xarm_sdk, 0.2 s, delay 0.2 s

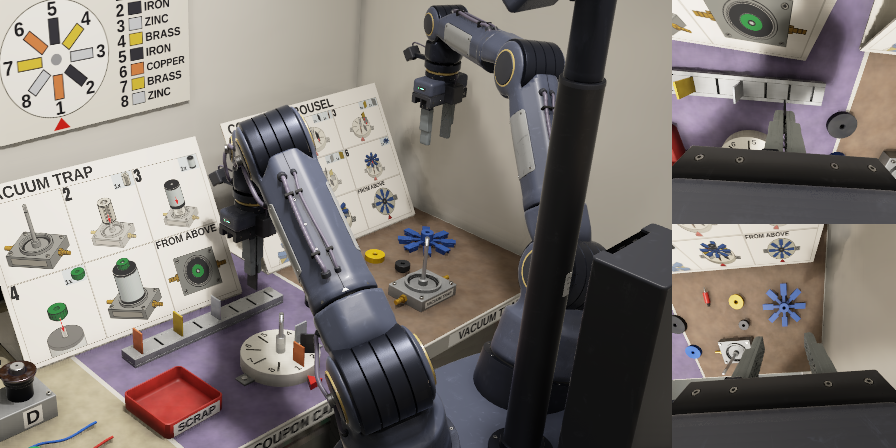R 546 -471 241, 0 0 -100, 0 -100 0, 50. L 564 -19 98, 0 0 -100, -1 -100 0, 2. Base. Camera -566 938 930, 62 -64 -45, -70 -71 5
right.set_servo_cartesian([545.8, -471.0, 241.3, -179.8, -0.1, 0.0])
right.set_gripper_position(384)
left.set_servo_cartesian([563.7, -18.8, 97.6, 180.0, -0.1, -0.3])
left.set_gripper_position(14)
base.move(0.0, 0.0, 0.0)

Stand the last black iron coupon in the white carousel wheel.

right.set_servo_cartesian([545.6, -470.9, 241.4, -179.9, -0.1, 0.0])
left.set_servo_cartesian([490.3, 26.3, 114.0, 180.1, 0.2, -0.4])
left.set_gripper_position(0)
